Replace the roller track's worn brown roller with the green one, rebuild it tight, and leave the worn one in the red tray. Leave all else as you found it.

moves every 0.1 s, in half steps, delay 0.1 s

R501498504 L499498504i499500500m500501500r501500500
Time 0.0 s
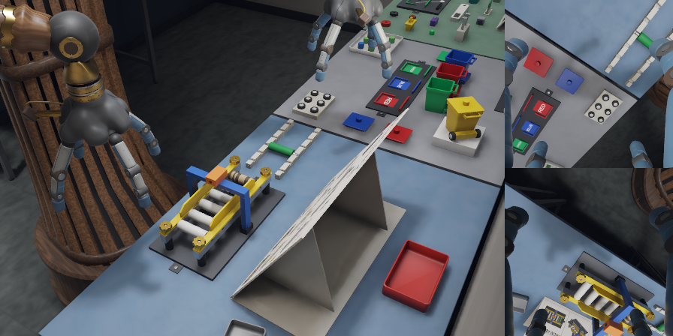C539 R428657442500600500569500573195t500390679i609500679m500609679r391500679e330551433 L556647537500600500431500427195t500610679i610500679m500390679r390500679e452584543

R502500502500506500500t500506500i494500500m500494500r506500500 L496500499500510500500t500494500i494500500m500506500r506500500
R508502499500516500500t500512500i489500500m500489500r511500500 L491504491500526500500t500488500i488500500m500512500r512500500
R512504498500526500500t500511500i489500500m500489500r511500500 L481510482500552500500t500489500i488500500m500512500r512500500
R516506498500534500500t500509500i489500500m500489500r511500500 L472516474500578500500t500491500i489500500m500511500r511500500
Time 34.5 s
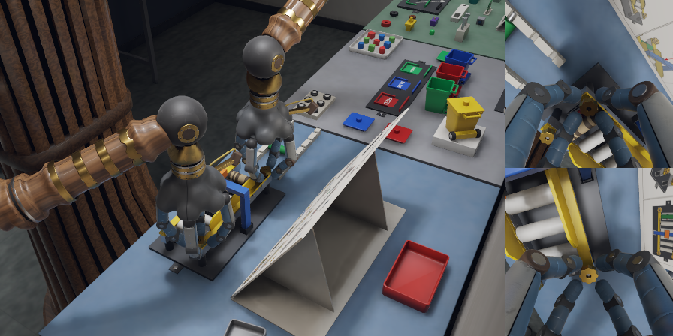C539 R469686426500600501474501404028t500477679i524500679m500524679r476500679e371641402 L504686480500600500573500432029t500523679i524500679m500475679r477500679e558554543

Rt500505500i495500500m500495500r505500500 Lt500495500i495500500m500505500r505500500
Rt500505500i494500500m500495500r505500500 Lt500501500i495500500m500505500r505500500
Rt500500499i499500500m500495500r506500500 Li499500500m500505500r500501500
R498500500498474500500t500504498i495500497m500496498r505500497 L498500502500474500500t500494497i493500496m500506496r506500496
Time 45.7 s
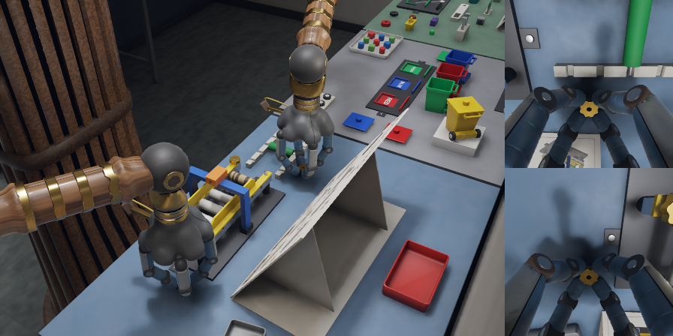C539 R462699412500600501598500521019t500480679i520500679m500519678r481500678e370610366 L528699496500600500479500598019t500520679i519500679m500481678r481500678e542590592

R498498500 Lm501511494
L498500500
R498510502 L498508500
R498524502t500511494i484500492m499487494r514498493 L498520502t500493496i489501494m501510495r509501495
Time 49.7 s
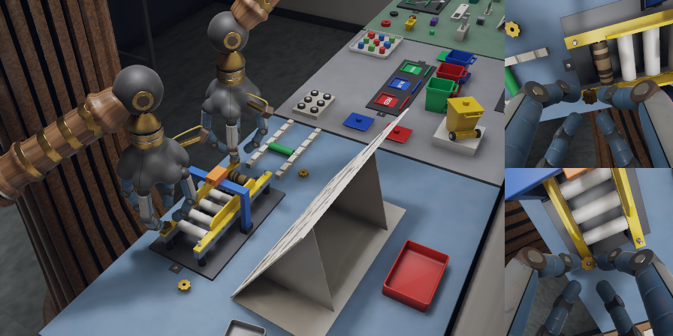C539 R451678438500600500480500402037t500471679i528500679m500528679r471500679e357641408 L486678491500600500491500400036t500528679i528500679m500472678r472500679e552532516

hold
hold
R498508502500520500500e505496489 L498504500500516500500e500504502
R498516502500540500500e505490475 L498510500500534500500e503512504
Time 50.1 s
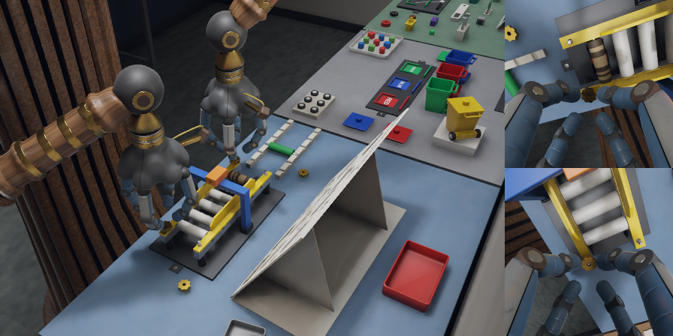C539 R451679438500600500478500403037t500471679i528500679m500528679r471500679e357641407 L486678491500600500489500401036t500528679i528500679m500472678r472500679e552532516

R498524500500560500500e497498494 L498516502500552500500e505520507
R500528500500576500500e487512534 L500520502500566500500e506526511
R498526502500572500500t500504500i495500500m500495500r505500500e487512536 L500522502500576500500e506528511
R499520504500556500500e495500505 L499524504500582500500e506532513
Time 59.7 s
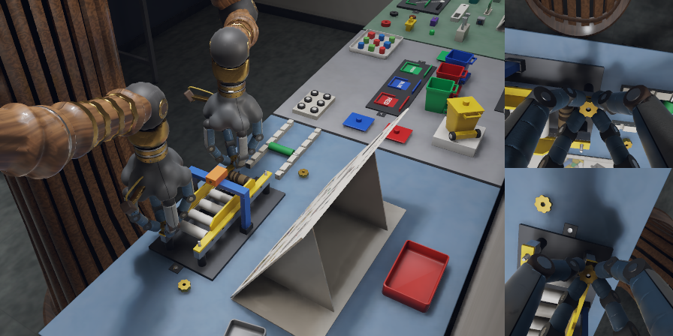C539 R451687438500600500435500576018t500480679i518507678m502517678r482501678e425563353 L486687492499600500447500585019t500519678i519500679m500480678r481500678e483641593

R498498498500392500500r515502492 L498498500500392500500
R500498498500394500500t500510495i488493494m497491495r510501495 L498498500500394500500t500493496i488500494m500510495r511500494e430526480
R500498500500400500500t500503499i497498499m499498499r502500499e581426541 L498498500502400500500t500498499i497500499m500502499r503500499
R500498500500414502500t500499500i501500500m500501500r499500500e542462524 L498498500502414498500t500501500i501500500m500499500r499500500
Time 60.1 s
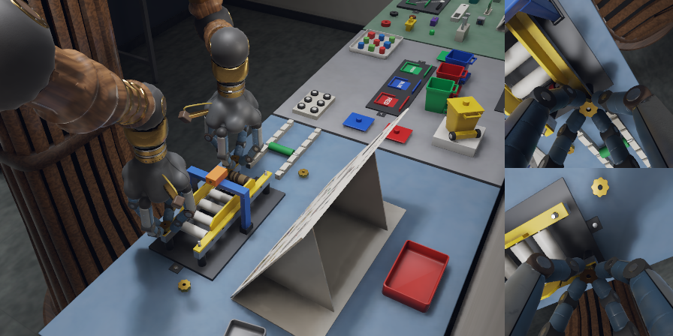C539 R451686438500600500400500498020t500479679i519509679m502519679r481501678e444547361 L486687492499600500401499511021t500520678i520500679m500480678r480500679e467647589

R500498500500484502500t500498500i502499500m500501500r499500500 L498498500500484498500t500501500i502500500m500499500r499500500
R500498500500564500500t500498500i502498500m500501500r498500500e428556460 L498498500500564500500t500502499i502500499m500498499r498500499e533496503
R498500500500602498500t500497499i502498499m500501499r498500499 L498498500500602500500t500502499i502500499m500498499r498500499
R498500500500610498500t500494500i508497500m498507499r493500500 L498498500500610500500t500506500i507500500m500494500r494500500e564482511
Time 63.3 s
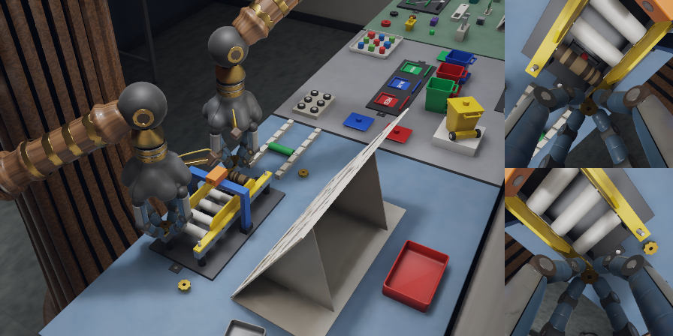C539 R451686438500600500449500414021t500480680i521500680m500520681r480500680e353646423 L486686491500600500438500422023t500521680i521500680m500479680r479500680e557553533

R498500500500470500500t500513494i485500491m500485490r514500491 L498500502500470500500t500489494i485500491m500517491r518500491
R498500500500424500500t500515492i481500489m500480488r519500489 L498500502500426500500t500491495i488500493m500514493r514500493
R498500502500398500500i482500490r518500490 L498498502500398500500i487500493m500514493r514500493e499578593
R498498500500392500500m500481490 L498498500500392500500t500490495i486500492m500515492r516499492
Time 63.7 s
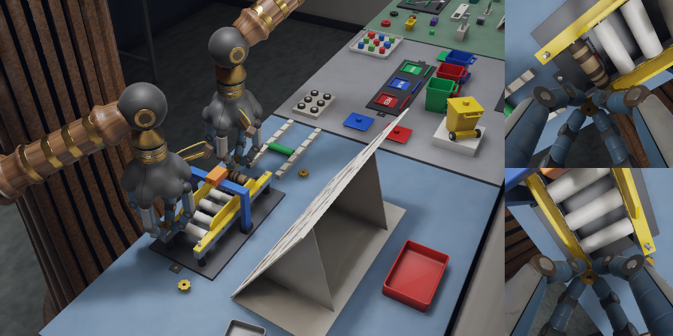C539 R451687438500600500494500400018t500482679i519500679m500520679r481500679e354643413 L486687491499600500481500402020t500520679i520500679m500480679r480500679e557563546

R498498500500390500500 L498498500500392500500t500489494i484500491m500517491r518499490
R498498500500390500500e526458410 L498498500500392498500i483500490m501518490e472592589
R498498500500390500500 L498498500500392498500t500489494
R498498500502392500500 L498498502500392498500
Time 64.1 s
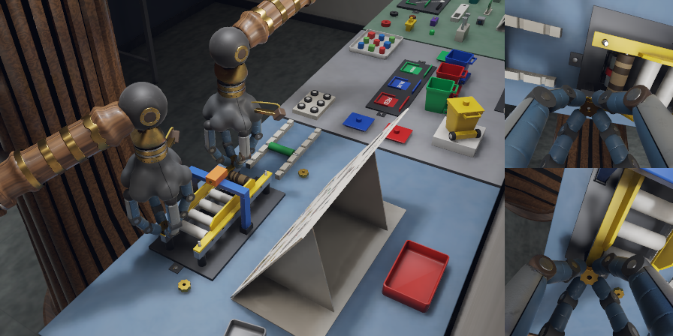C539 R451687438500600499578500437018t500482679i519500679m500520679r481500679e360633392 L486687491499600500568500427020t500519678i519500679m500480679r481500679e551583566

R498498500502392500500e544438409 L498498500502392498500e447590570
R498498500502392500500 L498498500502392500500
R498498500500392500500 L498498500500394498500
R500498502500392500500 L498498500500394498500e425588553
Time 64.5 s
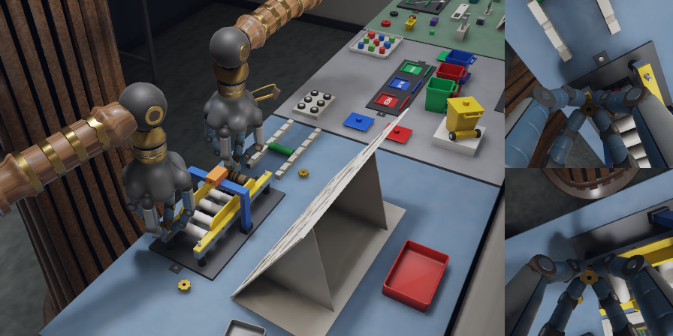C539 R451687438500600499600500505018t500482679i519500679m500520679r481500679e371618372 L486687491499600500600501491019t500519678i520500679m500480679r481500679e538603581

R500498502502392502500 L498498500500392498500
R498498502502392502500 L498498502502392498500
R498498502502392500500 L498498500502392500500e407582529
R498498502502392500500 L498498500500392500500
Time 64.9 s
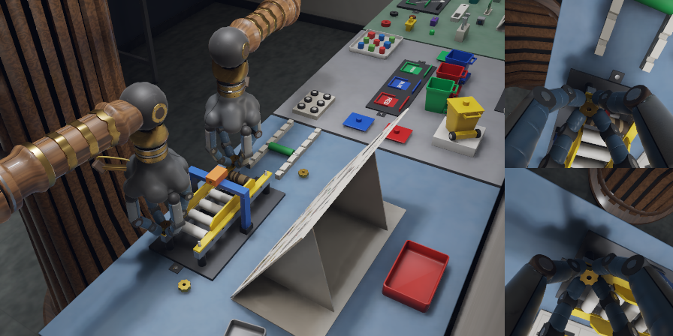C539 R451687437500600499563501578018t500482679i519500679m499519679r481500679e388598358 L486687491499600500573501568019t500519678i520500679m500481679r481500679e518621590

R498498502502392500500 L496498501500392498500e397572517
R498498502500392500500 L498498500502394498500
R498498502500392500500e589414483 L498498500502394500500e399560498
R498498502500392502500 L498498500502392500500
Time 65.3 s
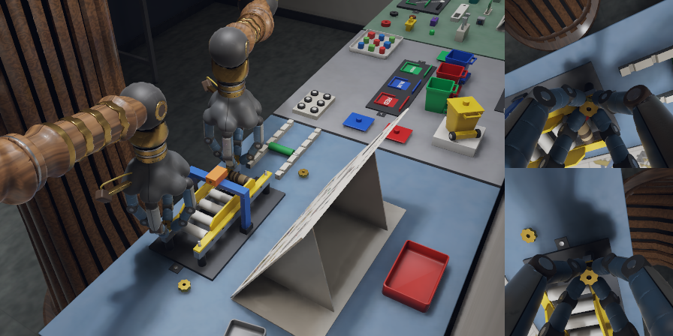C539 R451687437500600499484501599018t500481679i519500679m500519679r481500679e408579352 L486687491499600500498500600019t500520678i520500679m500481679r481500679e496636593

R498498502502392502500 L496498501502392498500e406546489
R498498502502392502500i483499491m502481490r517501491 L496498501500392498500
R498498502500394500500 L498498500500392500500e419532483
R498498502500394500500t500513493i484499491m501482490r516501491 L498498500500394500500i484501491m500516491
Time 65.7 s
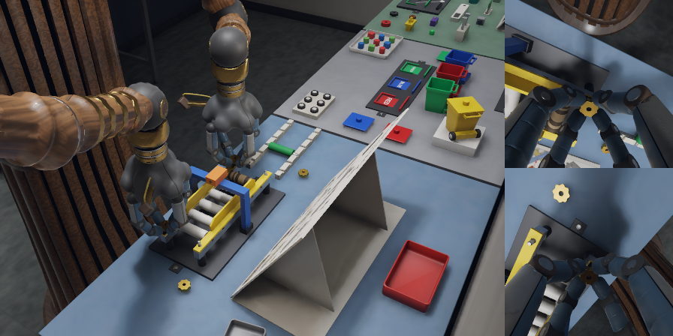C539 R452686438500600500411500546018t500481679i520499679m501519679r481500678e429559354 L486686492499600500418499557019t500520679i520500678m500481679r481500679e476644591

R498498502500396502500t500506497i492500496m500491496r508500496 L498498500502398498500t500495497i492500496m500508496r508499496e436524479
R498498500500402502500t500499500i500501500m499500500r500499500 L498498500502402500500t500500499i500499500m500499500r500499500
R498498500500438500500i500501500m499501500r499500500e538468523 L496498501500438500500t500501500i501500500r499500500
R498500500500518500500t500499500i501500500m499502500r498500500 L496498501500520498500t500501500i502500500m500498500r499500500e506498501
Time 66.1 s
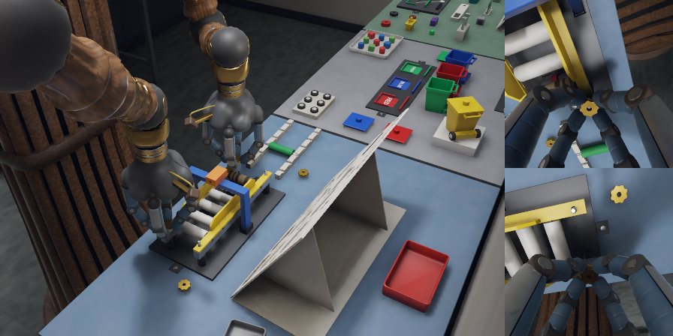C539 R452686438500600499400500493022t500479680i521500680m500521680r480500679e445546362 L486686492499600500400499507023t500522679i522501679m500479679r479500680e465648588

R498500500502584500500t500498499i501500499m500502499r498500499 L498500500500584498500t500502500m500498500r498500500
R498500500500608500500t500497499i503500499m500503499r497500499 L498500500500606500500t500503500i503500500m500497500r497500500e558484512
R498500500500610500500t500491499i508501499m500507499r492500500 L498500500500608500500t500506500i506500500m500493500r493500500
R498500500500608498500i509501500m500506500 L498500502500608500500e574474512
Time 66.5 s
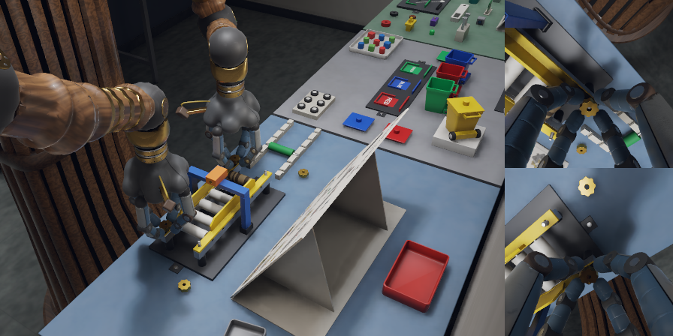C539 R451686437499600501426499567033t500473679i526500678m500525678r475500678e425562353 L486686491500600501436500577032t500526679i525501679m500475679r475500679e477644591

R498500502498608498500t500496500i504500500r495500501 L498498502498608502500
R500500502498608500500 L498498502498608502500r498500500e586462508
R500500502498608500500 L500500502498608500500
R498500502498608500500t500501500 L500500502498608500500e597448498
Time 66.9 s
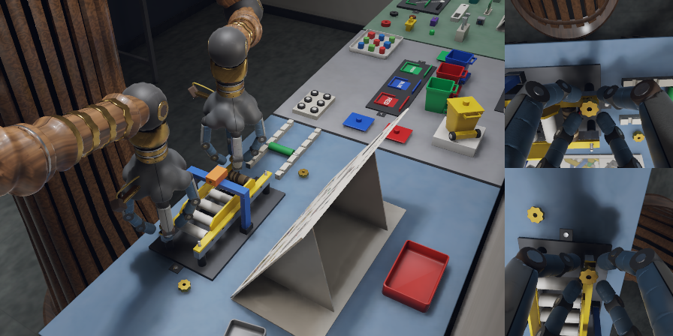C539 R451686438499600500501500600037t500471679i529500678m500528679r471500679e404582352 L486686491500600500514500599037t500528679i528501679m500472679r472500679e497635593

R498500502498606498500 L498500502500608500500
R498498502498606498500 L498500502500608502500e601434486
R498498502500608498500 L496500503498608502500
R498500502498608498500 L498500502498608500500m503498501e595424472
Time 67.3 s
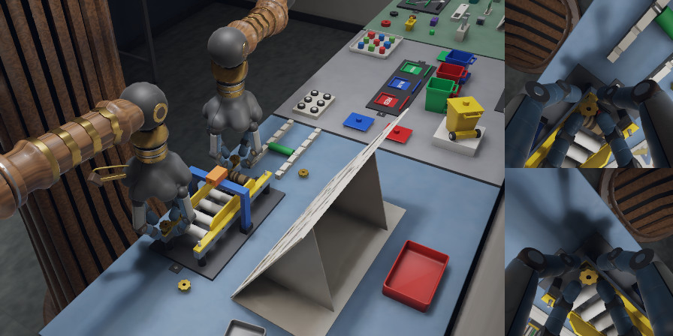C539 R451686438500600501575500566036t500472679i528500678m501527679r471500679e384602359 L486686491500600500583500555036t500528679i528501679m499473679r472500679e520621590

R498502500498608500500 L498500502500608500500
R500500502498608500500e432588576 L498498500500606502500
R500500502498606500500 L500498502500606502500e576412453
R498500502498606500500 L501500504498608502500m499500500
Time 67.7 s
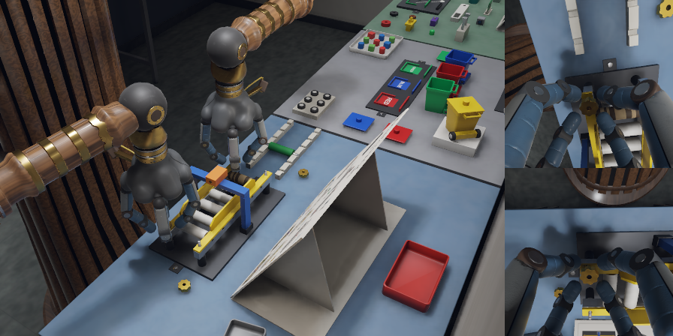C539 R452686437500600501600500499037t500472679i528500678m500528679r471500679e368621376 L486686491500600501599500486037t500528679i528501679m501472679r472500679e539602579

R496500503498608500500 L499500504498608502500
R498500502498608500500 L498498502500608502500r500499500e555412434
R500500502498608500500 L494500503500608502500
R498500502498608500500i501502501e473554597 L498500500500606500500r498497501
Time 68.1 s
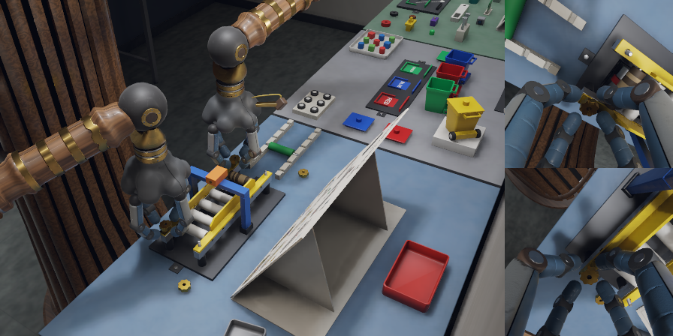C539 R451686438500600501558501419037t500472679i527499678m500528679r471500679e358635396 L486686491500600500546500411037t500528679i528501679m500472679r473500679e551582564

R498500502498608500500 L500500502500606500500
R498500502498606500500 L500498502500608502500r499500500
R498500502498604500500t500504500i496500500m500495500r505500500e491532582 L500498502500606502500t500496500i495499500m500505500r505501500e515414417
R498498500498600500500t500505500i495500500 L500498502500600502500t500495500m500506500r506501500
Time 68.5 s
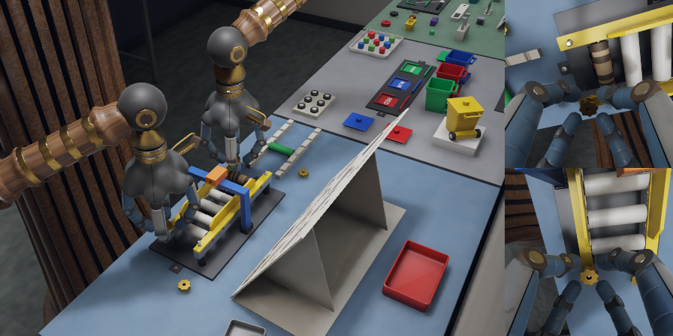C539 R451687438500600501490501401035t500473679i528500679m500528679r472500679e353643415 L486686491500600500476500403036t500527679i527500679m500472679r472500679e557563545

R498498500498588500500t500505500i494500500m500495500r506500500 L498498502500588502500t500495500i495500500m500506500
R498498502498552500500t500505500i494500500m500494500r506500500 L498498500500552500500t500495500i494500500m500506500r506500500
R498500502500516500500t500505500i494500500m500495500r506500500 L498500502500516500500t500495500i495500500m500506500r506500500
R498500502500502500500t500505500i494500500m500494500r506500500 L498500502t500495500i494500499m500502499r506500499
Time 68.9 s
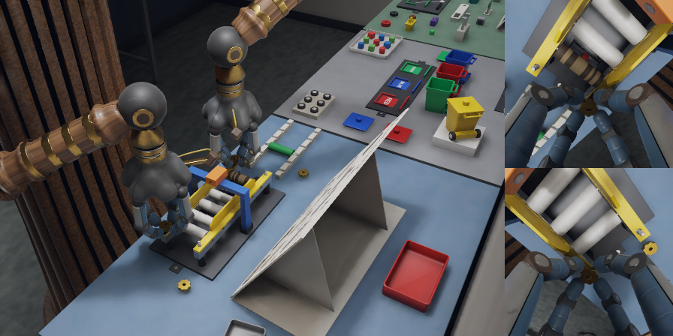C539 R451686438500600500449500414023t500479679i522500680m500521680r479500680e353646423 L486686491500600500438500422023t500521679i522500680m500478680r479500680e557553534

Rt500502499i496500498m500496498r504500498 Lt500498498i495500497m500505497r505500497
Rt500506496i489500494m500490494r510500494 Lt500494496i488500494m500512494r511500494
R498500500500490500500t500511494i483500490m500483490r516500490 L500500502500492500500t500489493i482500490m500519490r517500490
R498500500500452500500t500512493i481500489m500482489r518500489 L498500502500454500500t500488493i481500489m500519489r519499489
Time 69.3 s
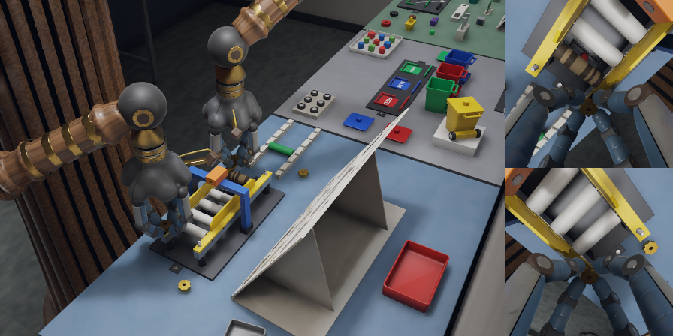C539 R451686438500600500451500413020t500480679i520500679m500520679r481500679e353646422 L486686491500600500440500420021t500520678i520500679m500480679r480500679e557554535

R498498502500412500500m500483490r517500490 L498498500500412500500t500488494m501518490e502570583
R498498502500394500500 L498498502500394500500m499518490r517501490
R498498502500392500500 L498498502500392500500i482497490r517503490
R498498500500392500500 L498498500500392498500i482496490m496517490e478588590
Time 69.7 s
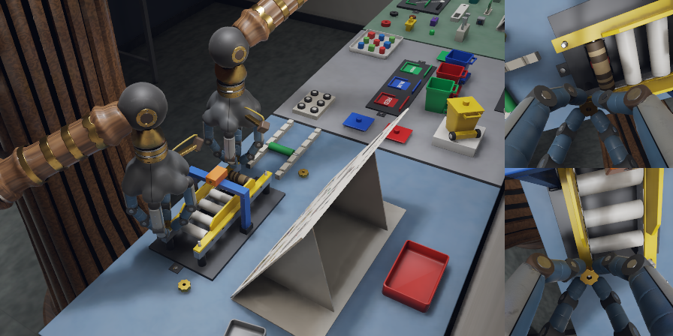C539 R451687438500600499534500406019t500481678i520500679m501520678r481501678e355640406 L486686491499600500520501402019t500519678i520502679m502481679r481498679e556570553

R498498500502392500500 L498498500500392498500
R498498502502392500500 L498498500500392498500
R498498502500392500500e540444410 L498498500500392498500i482495490r517504490e452592575
R498498502500392500500 L498498502500392500500
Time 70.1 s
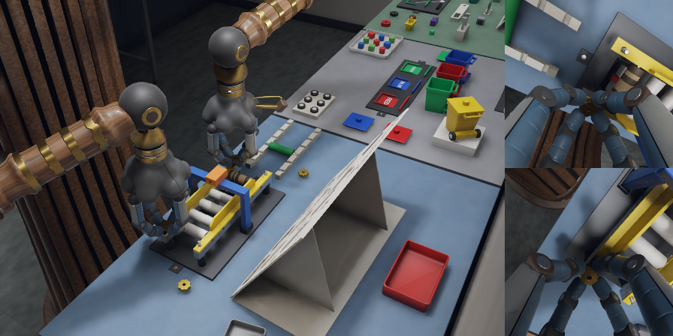C539 R451687438500600499593500462019t500481678i520500679m500520678r481501678e363628385 L486686491499600500587501450019t500519678i520501679m501480679r481499679e547591572

R498498502502392500500 L498498502500392500500
R498498502502392500500 L498498500502392498500e429590555
R498496502502392500500 L498498500502392498500
R498496502502392502500e569420434 L498498500500392498500e415586542
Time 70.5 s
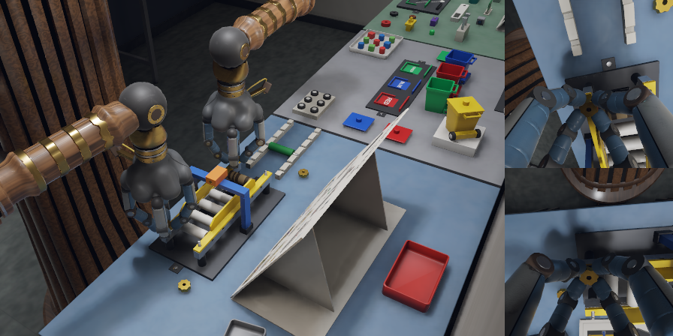C539 R451686438500600499594500534019t500481678i519500679m500520678r481500679e377611366 L486686492499600500598501521019t500519678i519501679m500480679r481499679e531610585

R498498502500392502500 L498498500500394498500
R498498502500394500500 L498498500500394500500e405578528
R498498502502394500500 L498498500500392500500
R498496502502392500500 L498498500502392498500e396570511
